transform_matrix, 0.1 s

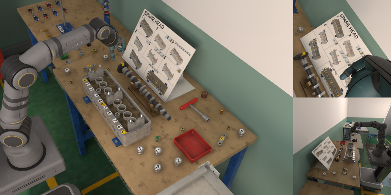R 541 90 296, 0 0 -100, 94 34 1, 30, tips 13 10 105, 13 69 105, 5 36 62. Base. Camera 63 -836 1101, 39 58 -72, 84 -55 2
matrix: -0.343 0.939 0.004 0.541 0.939 0.343 0.004 0.090 0.002 0.005 -1.000 0.296; gripper: 0.030; thumb: 0.013 0.010 0.105; index: 0.013 0.069 0.105; middle: 0.005 0.036 0.062
base: 0.000 0.000 0.000

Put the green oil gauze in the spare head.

matrix: -0.400 0.917 0.004 0.547 0.917 0.400 0.003 0.020 0.001 0.005 -1.000 0.278; thumb: 0.013 0.009 0.105; middle: 0.005 0.036 0.063
